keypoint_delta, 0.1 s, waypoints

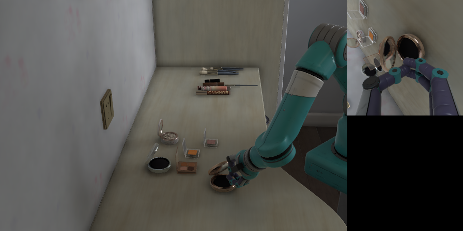R 125 691 973, -34 72 60, 36 69 -63, 0, tips 0 0 114, 10 4 118, -10 4 118. Camera 750, -2 46 89, 100 4 0

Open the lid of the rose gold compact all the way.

R496511506498495506509514487t500486507i500510505m500509505
